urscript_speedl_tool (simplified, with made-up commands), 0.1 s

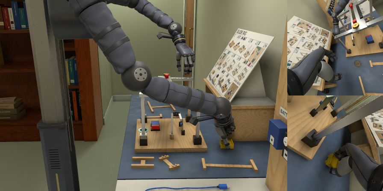R 313 518 992, 34 94 0, 8 -3 100, 26, tips 15 18 125, 15 74 126, 6 44 74, -10 40 66, -22 39 60. L 192 310 1373, 0 100 -1, -44 0 90, 52, tips 15 -13 125, 24 -80 126, 6 -80 125, -10 -40 66, -21 -40 59. Base. Camera 1362, -1 30 95, 100 2 0

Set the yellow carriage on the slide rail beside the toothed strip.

right: speedl(in_tool([0.000, 0.000, 0.000, 0.00, 0.00, 0.00]), a=5)
right: rq_move(229)
right: set_thumb([0.000, 0.019, -0.005])
right: set_index([0.000, -0.020, -0.005])
right: set_middle([0.000, 0.000, -0.010])
right: set_ring([0.000, 0.000, -0.010])
right: set_little([0.000, 0.000, -0.010])
left: speedl(in_tool([0.000, 0.000, 0.000, 0.00, 0.00, 0.00]), a=5)
left: rq_move(117)
left: set_thumb([0.000, 0.000, 0.000])
left: set_index([0.000, 0.000, 0.000])
left: set_middle([0.000, 0.000, 0.000])
left: set_ring([0.000, 0.000, 0.000])
left: set_little([0.000, 0.000, 0.000])
set_base([0.000, 0.000, 0.00])
